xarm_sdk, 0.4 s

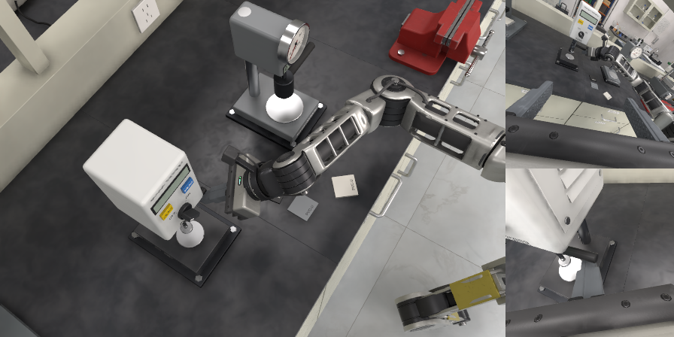R 635 -347 117, 80 -21 -57, -26 -97 0, 0. L 346 90 273, 47 -84 -28, -79 -54 29, 110. Camera 553 46 953, -2 -46 -89, -98 19 -8
right.set_servo_cartesian([635.0, -347.0, 117.1, 179.9, -55.5, -14.9])
right.set_gripper_position(0)
left.set_servo_cartesian([346.3, 90.2, 272.9, 133.7, -66.5, -12.0])
left.set_gripper_position(850)

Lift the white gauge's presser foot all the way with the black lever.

right.set_servo_cartesian([636.3, -347.5, 127.9, 180.0, -55.8, -14.9])
right.set_gripper_position(1)
left.set_servo_cartesian([346.4, 90.2, 272.8, 133.6, -66.4, -12.0])
